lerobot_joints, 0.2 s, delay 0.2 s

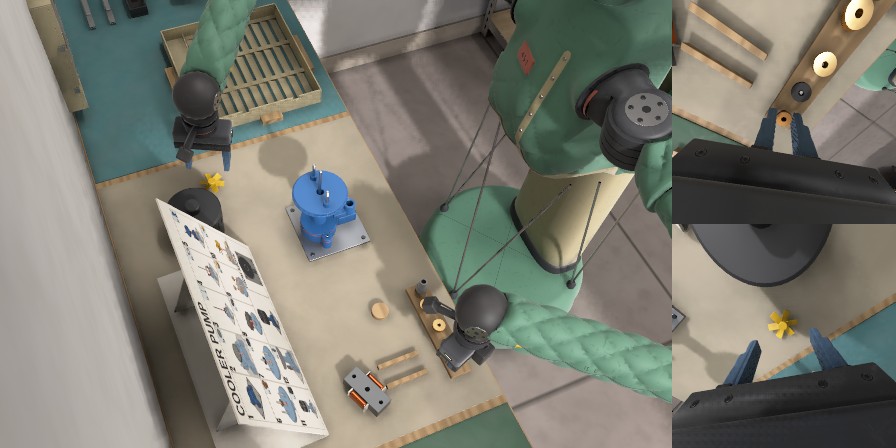R joints 114 23 -121 86 -66 72 -14, 871 -55 74, 0 0 -100, 92 -38 0, 68. L joints 78 88 -77 128 90 -91 -28, 541 498 32, 0 0 -100, -92 -39 0, 21. Torso joints 554. Base. Camera 987 878 1306, -22 -49 -85, -94 34 5
{"right_j1.pos": 113.7, "right_j2.pos": 22.7, "right_j3.pos": -120.9, "right_j4.pos": 85.7, "right_j5.pos": -66.0, "right_j6.pos": 71.7, "right_j7.pos": -14.1, "right_grip.pos": 62, "left_j1.pos": 78.1, "left_j2.pos": 88.3, "left_j3.pos": -77.2, "left_j4.pos": 127.7, "left_j5.pos": 89.8, "left_j6.pos": -90.8, "left_j7.pos": -28.0, "left_grip.pos": 19, "t1.pos": 554.4, "forward.pos": 0.0, "left.pos": 0.0, "turn_left.pos": 0.0}

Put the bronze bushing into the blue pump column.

{"right_j1.pos": 113.7, "right_j2.pos": 22.7, "right_j3.pos": -120.9, "right_j4.pos": 85.7, "right_j5.pos": -66.0, "right_j6.pos": 71.7, "right_j7.pos": -14.1, "right_grip.pos": 62, "left_j1.pos": 78.7, "left_j2.pos": 88.2, "left_j3.pos": -76.4, "left_j4.pos": 127.7, "left_j5.pos": 90.7, "left_j6.pos": -92.0, "left_j7.pos": -27.8, "left_grip.pos": 8, "t1.pos": 554.5, "forward.pos": 0.0, "left.pos": 0.0, "turn_left.pos": 0.0}
